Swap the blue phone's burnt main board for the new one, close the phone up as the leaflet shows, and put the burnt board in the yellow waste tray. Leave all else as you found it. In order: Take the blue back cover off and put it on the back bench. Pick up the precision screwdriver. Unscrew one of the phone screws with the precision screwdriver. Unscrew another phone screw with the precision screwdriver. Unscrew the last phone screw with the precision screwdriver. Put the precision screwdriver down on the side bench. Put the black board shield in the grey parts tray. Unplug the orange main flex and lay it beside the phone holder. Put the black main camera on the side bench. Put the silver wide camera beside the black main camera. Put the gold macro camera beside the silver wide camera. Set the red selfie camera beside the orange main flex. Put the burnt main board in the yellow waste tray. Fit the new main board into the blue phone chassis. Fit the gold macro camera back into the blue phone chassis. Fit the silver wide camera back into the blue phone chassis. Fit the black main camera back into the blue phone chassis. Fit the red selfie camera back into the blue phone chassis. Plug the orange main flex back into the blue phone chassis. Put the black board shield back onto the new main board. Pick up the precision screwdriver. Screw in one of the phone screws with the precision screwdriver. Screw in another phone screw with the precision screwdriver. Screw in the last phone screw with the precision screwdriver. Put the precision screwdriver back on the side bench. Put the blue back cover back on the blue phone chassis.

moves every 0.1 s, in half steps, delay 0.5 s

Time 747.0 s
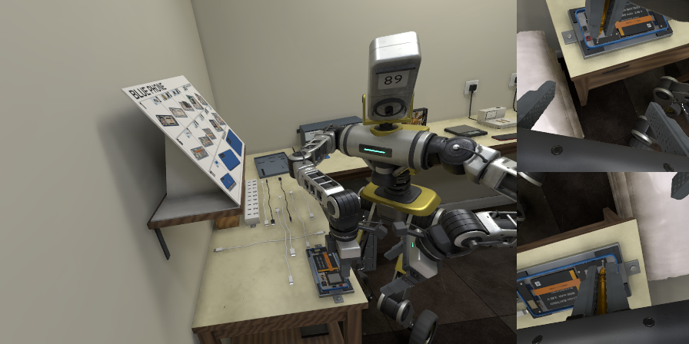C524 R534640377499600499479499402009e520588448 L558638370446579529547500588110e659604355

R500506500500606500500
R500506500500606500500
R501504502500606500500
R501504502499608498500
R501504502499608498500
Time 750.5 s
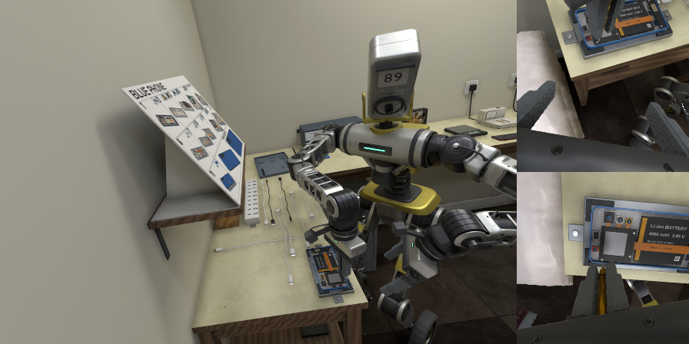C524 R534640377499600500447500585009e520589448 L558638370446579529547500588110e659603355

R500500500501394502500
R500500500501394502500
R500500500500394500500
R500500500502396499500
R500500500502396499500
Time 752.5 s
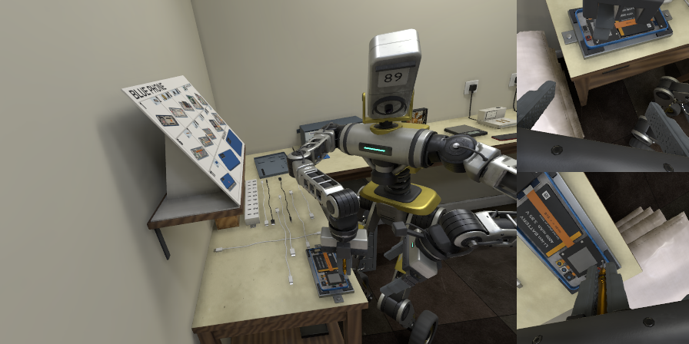C524 R534640377499600499600501494009e520587448 L558638370446579529547500588110e659603355

hold
hold
R499502498
hold
R500500500
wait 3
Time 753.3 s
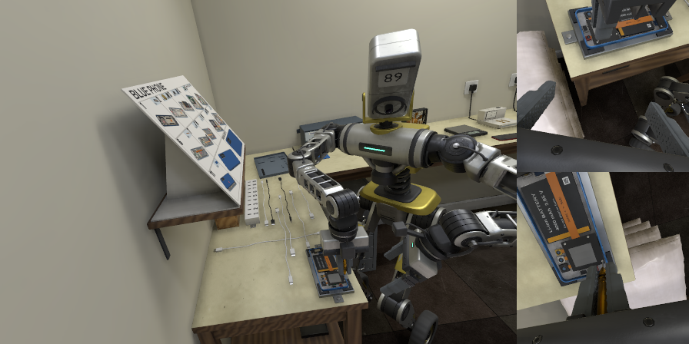C524 R534640377500600500600500497009e520587448 L558638370446579529547500588110e659603355

R500502500
hold
R498504501
R498506501500508500500
R500506500500544500500
R500506500500584500500
R500506500500602500500e502512499
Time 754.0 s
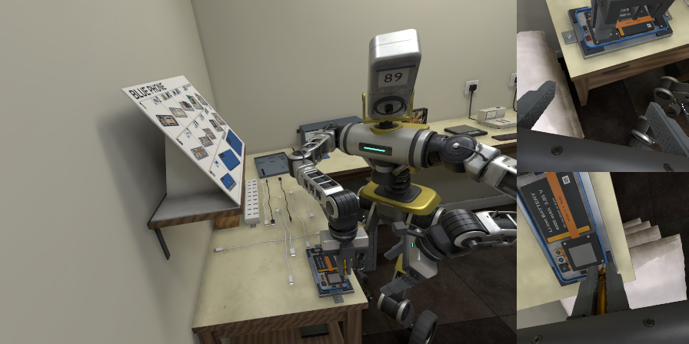C524 R534640377500600500600500497009e520587448 L558638370446579529547500588110e659603355

R500506500500606500500
R500506500500608500500
R500506500500608500500
R500506500499606498500
R500506500499606498500
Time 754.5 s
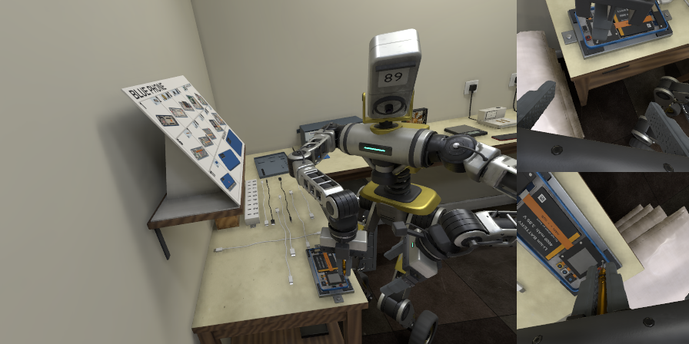C524 R534640377499600499579500438009e520588448 L558638370446579529547500588110e659603355

R501506502500608500500
R501506502500608500500
R501506502499606498500
R500504500501606497500
R500504500502606499500
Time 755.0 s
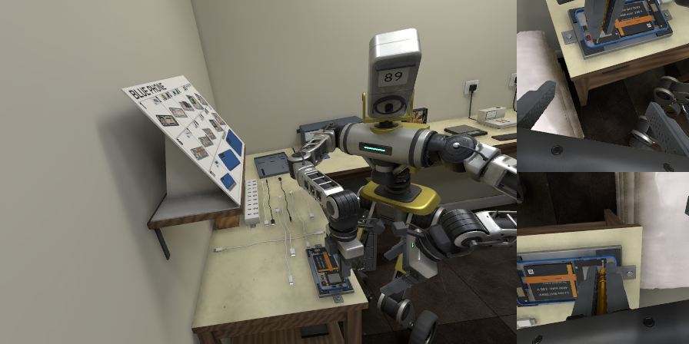C524 R534641377500600499499499400009e520588448 L558638370446579529547500588110e659603355

R501504502500606500500
R501504502500608500500
R501504502499608498500
R500504500499606498500
R501504502501606497500
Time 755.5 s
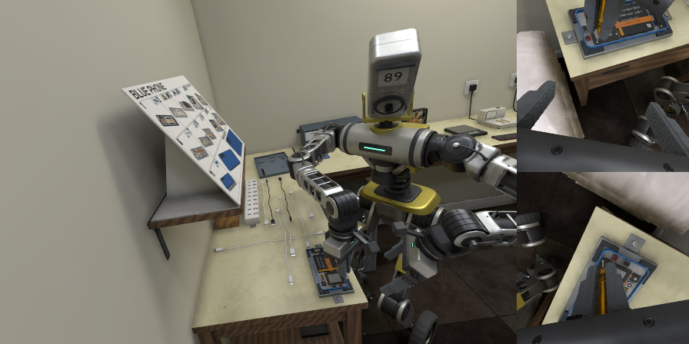C524 R534641377499600500415499448009e520588448 L558638370446579529547500588110e659603355

R501504502502608499500
R503504501500606500500
R503504501500606500500e502510499
R501504502501606497500
R500504500501608497500
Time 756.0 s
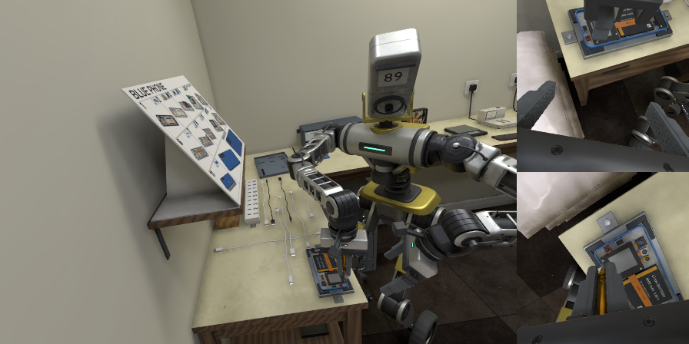C524 R534641377500600499411500545009e520589448 L558638370446579529547500588110e659603355

R500504500500608500500
R500504500500606500500
R498504501500606500500
R500504500499608498500
R501504502500600500500
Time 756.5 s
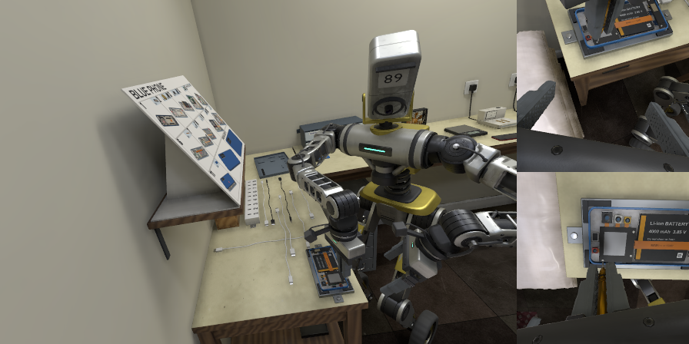C524 R534641377500600499492501600009e520590448 L558638370446579529547500588110e659604355

R501504502502560499500
R500504500502522499500
hold
R500504500500500500500
hold
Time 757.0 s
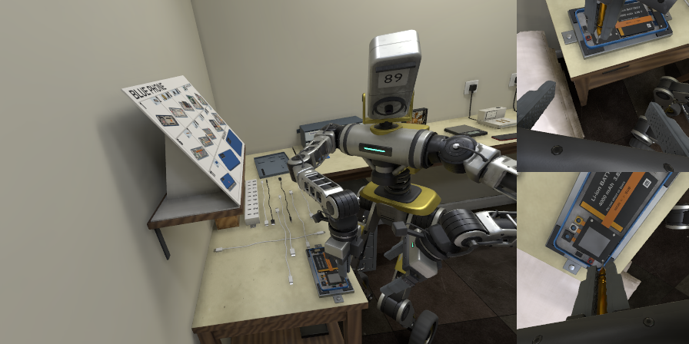C524 R534641377499600499579501561009e520591448 L558638370446579529547500588110e659604355

hold
R500502500
R500500500
R500498500
R500496500500492500500
R500496500500454500500
R500498500500416500500
R500500500500398500500
R501500502500394500500
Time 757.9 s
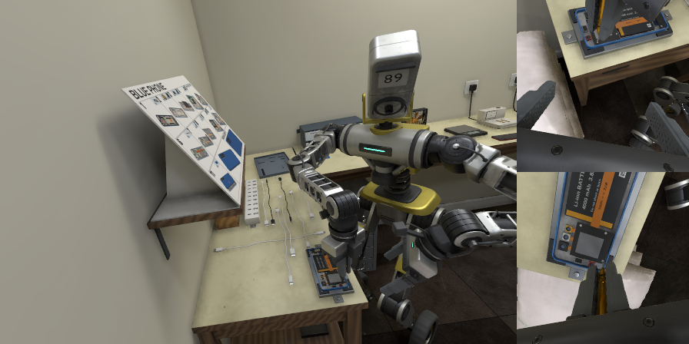C524 R534640377499600500584501554009e520591448 L558638370446579529547500588110e659604355

R501500502500396500500
R500500500501396502500
R499500498501394502500
R499500498500394500500
R500500500500394500500
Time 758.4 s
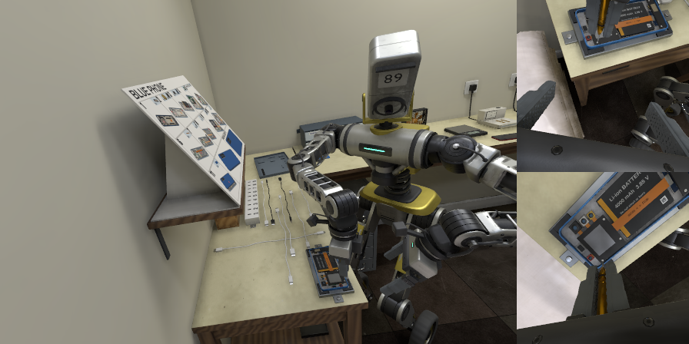C524 R534640377500600499525501597009e520590448 L558638370446579529547500588110e659604355

R500500500500394500500
R500500500500394500500
R501500502500396500500
R501500502501396502500
R500500500501394502500
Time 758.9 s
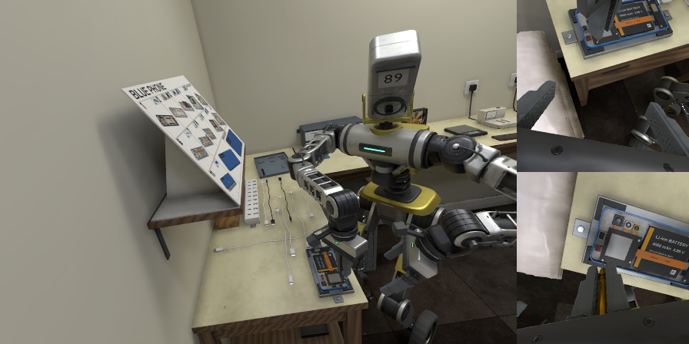C524 R534640377500600500431500573009e520589448 L558638370446579529547500588110e659604355

R501500497500394500500
R502500499500394500500
R500500500500394500500
R498500501500394500500
R498500501501396502500
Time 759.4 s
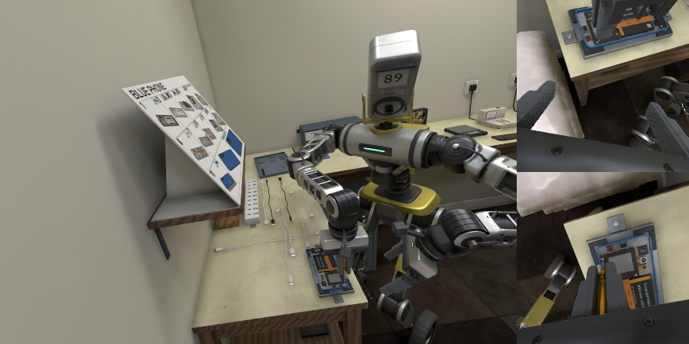C524 R534640377499600500402499480009e520588448 L558638370446579529547500588110e659604355

R500500500501396502500
R502500499502394499500
R500500500502394499500
R500500500501394502500
R500500500501394502500
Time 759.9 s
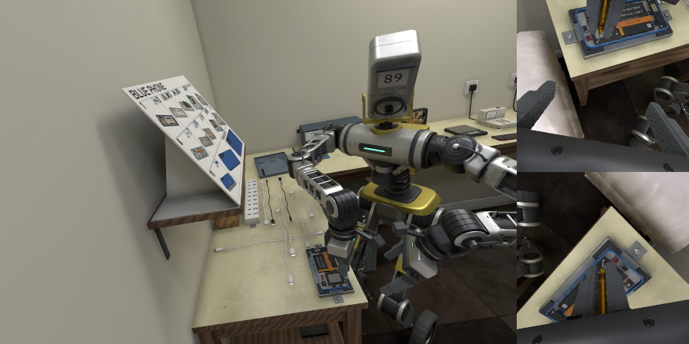C524 R534640377499600499465499406009e519587448 L558638370446579529547500588110e659604355

R500500500500394500500
R500500500500394500500
R500500500500396500500
R500500500501402502500
R500500500501440502500
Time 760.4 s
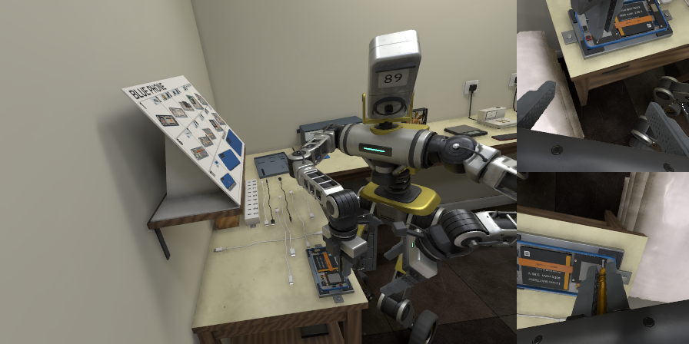C524 R534640377499600500561500421009e520587448 L558638370446579529547500588110e659604355

R500500500500480500500
hold
hold
R500502500
R500504500
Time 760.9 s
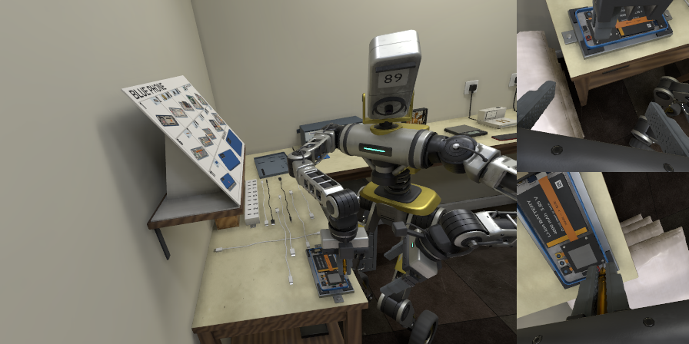C524 R534640377499600499600501495009e520587448 L558638370446579529547500588110e659604355

R500506500
R500506500500508500500
R500506500500544500500
R500506500500584500500
R500506500500602500500e502510499 Le498500501
R500506500499606498500
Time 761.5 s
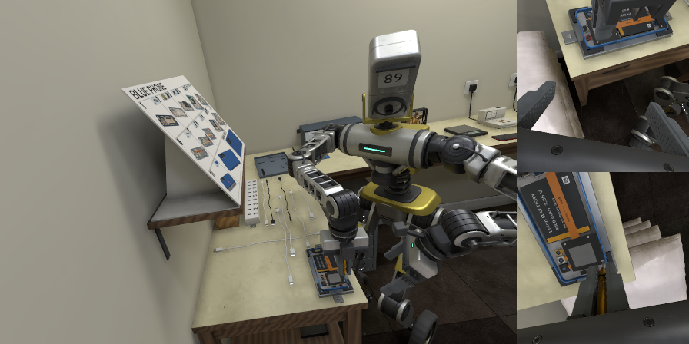C524 R534641377499600499600501497009e519587448 L558638370446579529547500588110e659604355

R498506501499608498500
R498506501502608499500
R498506501502606499500
R501506502500606500500
R501506502500608500500
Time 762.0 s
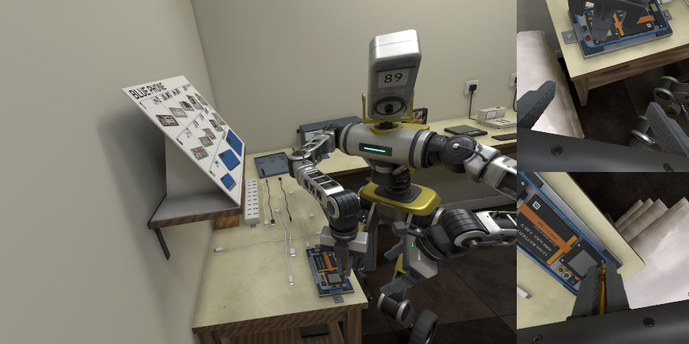C524 R534641377499600499579500438009e520588448 L558638370446579529547500588110e659604356

R501506502500608500500
R501506502501606497500
R501506502501606497500
R501506502502606499500
R501506502500606500500
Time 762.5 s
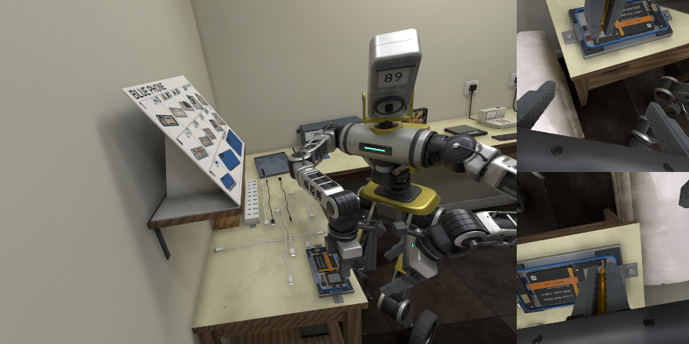C524 R534641377499600499489499401009e520588448 L558638370446579529547500588110e659604356

R501506502500608500500
R501506502501608497500e502512499
R501506502501606497500
R501506502500606500500
R501506502500606500500
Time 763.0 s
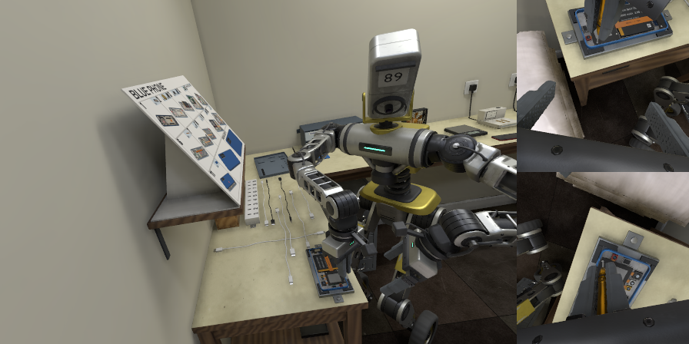C524 R534641377499600499410499457009e520588448 L558638370446579529547500588110e659604356

R501506502501606497500
R501506502501608497500
R503506501502608499500
R503506501502606499500
R503506501499606498500
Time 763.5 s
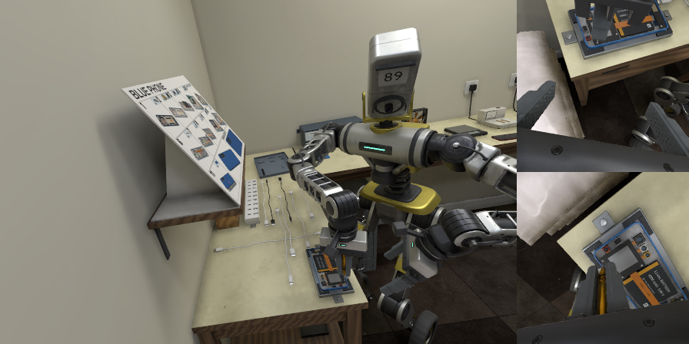C524 R534641377499600499422500562009e520590448 L558638370446579529547500588110e659603356

R503506501499606498500
R502506499499606498500
R502506499501606497500
R502506499501600497500
R502506499500562500500
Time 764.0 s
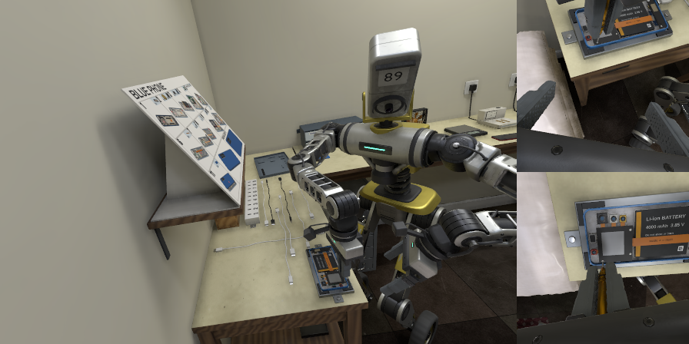C524 R534641377499600499501501600009e520590448 L558638370446579529547500588110e659603356

R502506499500522500500
hold
hold
R500504500
R500500500
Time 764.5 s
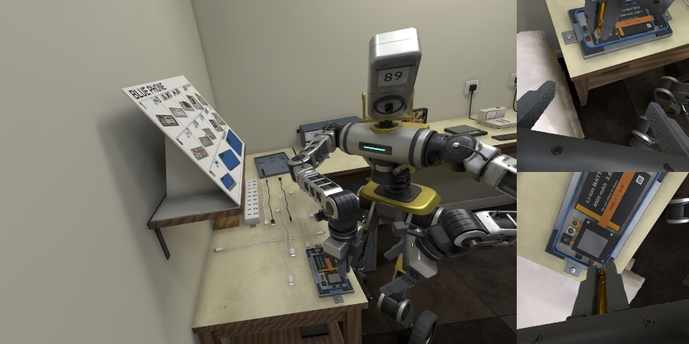C524 R534641377500600500582501558009e520591448 L558638370446579529547500588110e659603356

R502498499
R502496499500492500500
R500496500500456500500
R500498500500416500500
R500500500500398500500e500502500
R500500500501394502500
R500502500501394502500
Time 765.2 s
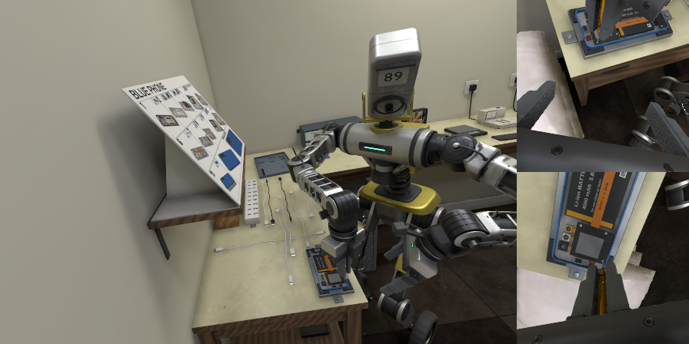C524 R534640377500600500584501555009e520591448 L558638370446579529547500588110e659603356

R500500500500396500500
R500500500500396500500
R500500500500394500500
R500500500500394500500
R500500500500396500500
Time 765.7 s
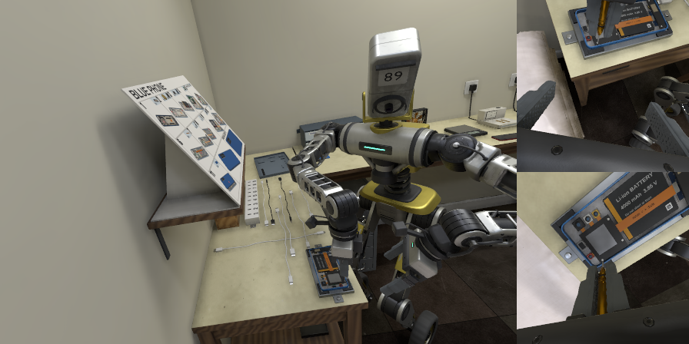C524 R534640377499600500515500599009e520590448 L558638370446579529547500588110e659603356

R500502500500394500500
R500502500500394500500
R500500500501396502500
R500498500501396502500
R500498500500394500500
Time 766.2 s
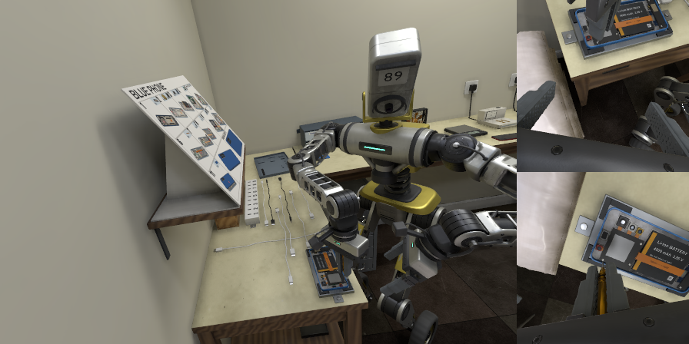C524 R534640377500600500424500565009e520589448 L558638370446579529547500588110e659603356

R500500500500394500500
R500500500500394500500
R500500500502394499500
R500502500503396501500
R500502500500396500500e500506500
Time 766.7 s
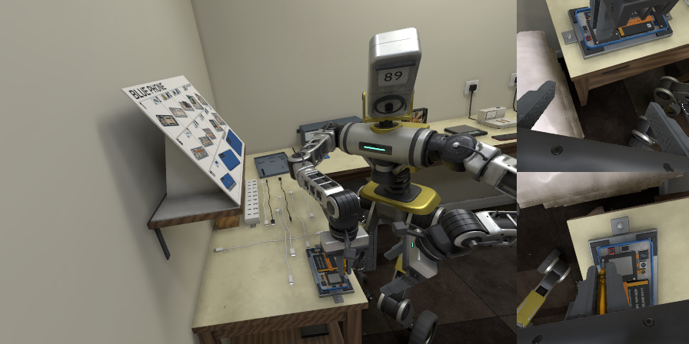C524 R534640377499600500404499471009e520588448 L558638370446579529547500588110e659603356

R500500500500394500500
R500500500500394500500
R502498499500394500500
R500498500501394502500
R498500501501396502500
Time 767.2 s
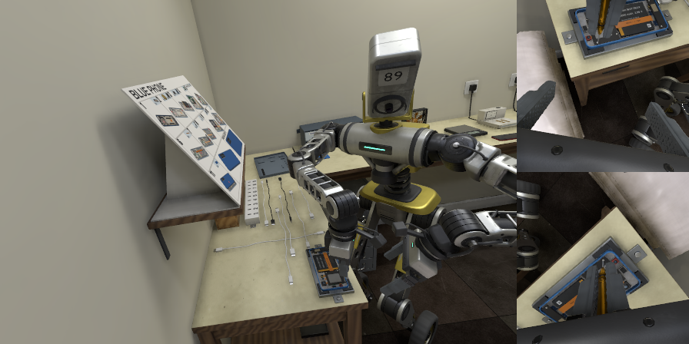C524 R534640377499600500474500403009e520588448 L558638370446579529547500588110e659603356

R500500500500396500500
R500500500500394500500
R498500501501402502500
R498500501501440502500
R500500500500480500500
